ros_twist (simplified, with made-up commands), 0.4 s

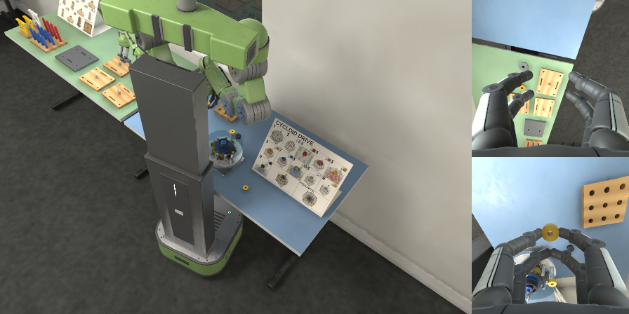R 316 94 189, 0 0 -100, 92 -39 0, 20, tips 18 -18 146, 18 18 146, -18 6 142, -18 -6 142. L 281 519 350, 1 0 -100, -100 6 -1, 56, tips 19 36 146, 18 -36 146, -18 -36 146, -18 36 146. Base. Camera -868 -589 1462, 57 25 -78, 44 -90 4

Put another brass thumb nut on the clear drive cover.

right_twist: {linear: {x: 0.001, y: 0.000, z: 0.000}, angular: {x: 0.00, y: 0.00, z: 0.00}}
right_gripper: {position: 0.005}
right_thumb: {thumb_x: 0.000, thumb_y: 0.000, thumb_z: 0.000}
right_index: {index_x: 0.000, index_y: 0.002, index_z: 0.003}
right_middle: {middle_x: 0.000, middle_y: 0.000, middle_z: 0.000}
right_ring: {ring_x: 0.000, ring_y: -0.003, ring_z: 0.000}
left_twist: {linear: {x: 0.001, y: 0.000, z: 0.000}, angular: {x: 0.00, y: 0.00, z: 0.00}}
left_gripper: {position: 0.056}
left_thumb: {thumb_x: 0.000, thumb_y: 0.000, thumb_z: 0.000}
left_index: {index_x: 0.000, index_y: 0.000, index_z: 0.000}
left_middle: {middle_x: 0.000, middle_y: 0.000, middle_z: 0.000}
left_ring: {ring_x: 0.000, ring_y: 0.000, ring_z: 0.000}
cmd_vel: {linear: {x: -0.056, y: 0.019}, angular: {z: -0.192}}
